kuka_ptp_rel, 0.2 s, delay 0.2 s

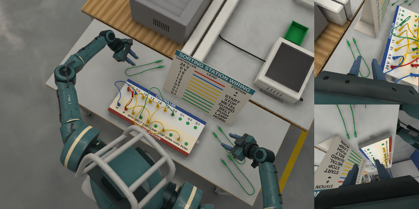R joints 81 83 -94 110 121 -56 -65, 405 -284 220, 14 63 -76, -98 21 0, 49. L joints 79 49 -99 55 135 -67 89, 567 317 145, 10 -61 -79, -99 -16 0, 31. Torso joints 475. Base. Camera 57 -96 1511, 25 13 -96, 49 -87 1

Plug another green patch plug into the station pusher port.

L: PTP_REL {A1 -3.04, A2 -2.83, A3 1.47, A4 -1.37, A5 1.42, A6 6.74, A7 3.44}
